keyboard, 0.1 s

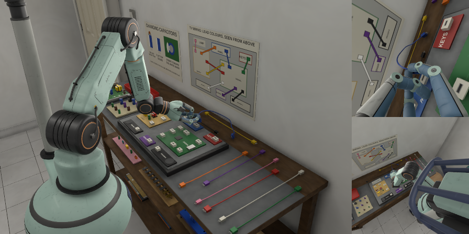R 48 661 1172, 89 43 18, -42 90 -9, 11, tips 0 28 99, 7 -2 142, -6 -1 142. Base. Camera 758, -4 49 87, 100 8 0

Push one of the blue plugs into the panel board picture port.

> e3 x1
